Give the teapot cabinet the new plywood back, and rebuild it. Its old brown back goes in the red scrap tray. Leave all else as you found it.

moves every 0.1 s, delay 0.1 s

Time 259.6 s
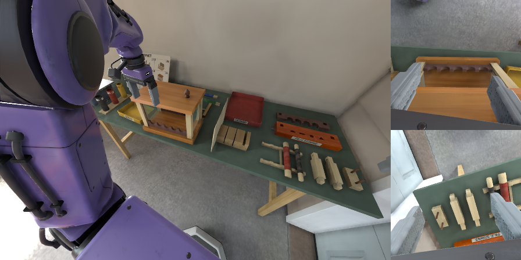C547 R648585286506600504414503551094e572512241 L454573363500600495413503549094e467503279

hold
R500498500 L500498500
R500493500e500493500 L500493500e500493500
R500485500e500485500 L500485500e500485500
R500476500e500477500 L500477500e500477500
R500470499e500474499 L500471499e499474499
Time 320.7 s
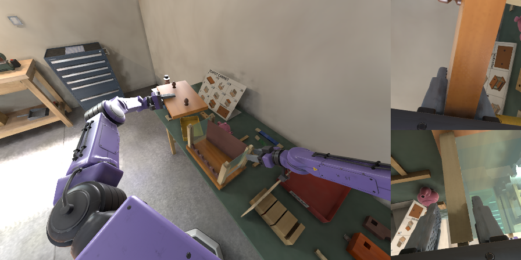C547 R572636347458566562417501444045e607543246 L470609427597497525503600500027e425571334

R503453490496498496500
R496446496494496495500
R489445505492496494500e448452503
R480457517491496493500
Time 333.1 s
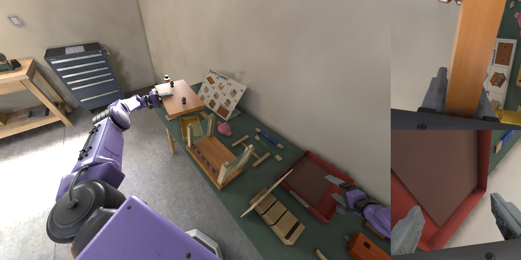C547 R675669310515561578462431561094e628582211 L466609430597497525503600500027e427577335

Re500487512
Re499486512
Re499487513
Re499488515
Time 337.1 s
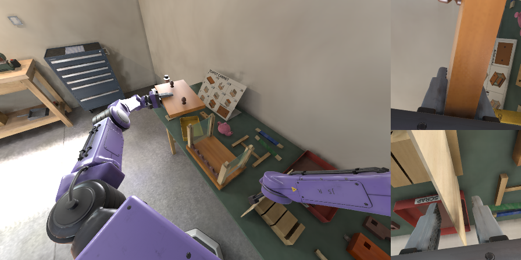C547 R590644298548583527447503585045e589526249 L466609430597497525503600500027e427577334

hold
R500500499501500500460
R500500499501500500460
R500500498500500500460
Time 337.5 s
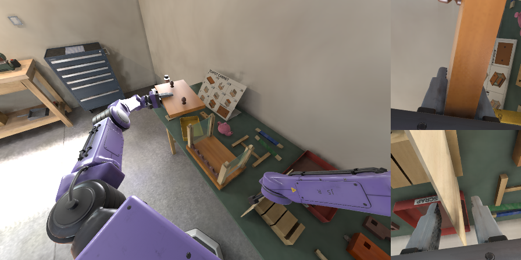C547 R590644298548583528447502585012e589526249 L466609430597497525503600500027e427577335

R500499498500500500487
hold
hold
R500488499
R500476498
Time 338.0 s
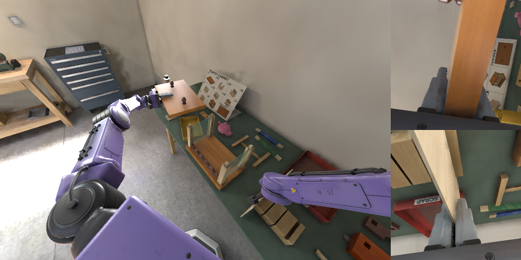C547 R590644298548583528447502585008e589526249 L466609430597497525503600500027e427577334

R500462498
R500455498
R501457498500497500500
R502465499501493500500
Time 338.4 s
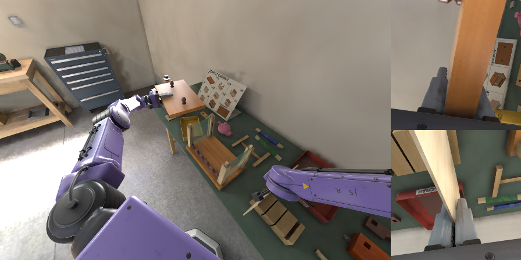C547 R590631298548583528446502584008e589520241 L466609430597497525503600500027e427577335

R505478500502487499500
R507488500503482499500
R507494499503479499500
R507495498503478499500
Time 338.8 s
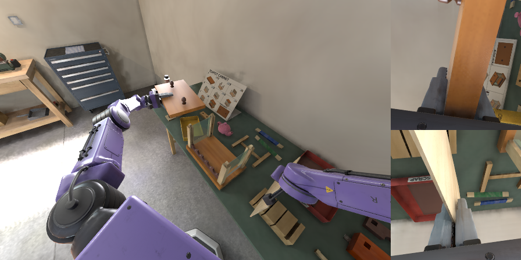C547 R592624299542582538433501574008e592515230 L466609430597497525503600500027e427577334

R507494498503478499500
R507494498503478499500
R506494499503477499500
R506495499503477499500
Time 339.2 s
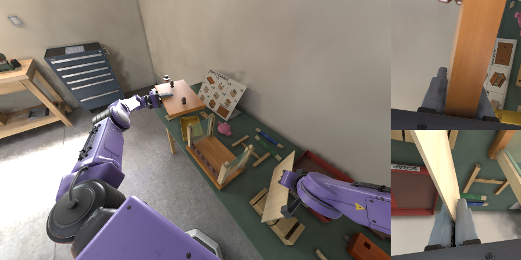C547 R595622301531580551415499552008e597515221 L466609430597497525503600500027e427577335

R506495498503477499500
R507494498503478499500
R507494498503478499500
R507494498503478499500
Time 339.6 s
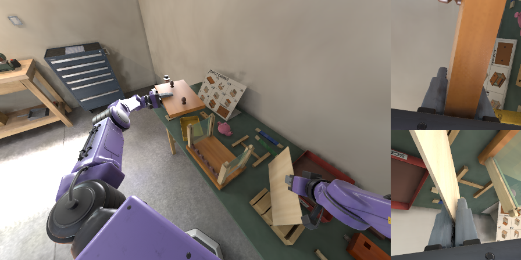C547 R596620303515578561403499525008e601516212 L466609430597497525503600500027e426577335

R506495498502477499500
R506494498503477499500
R506492499503477499500
R506490499503478499500
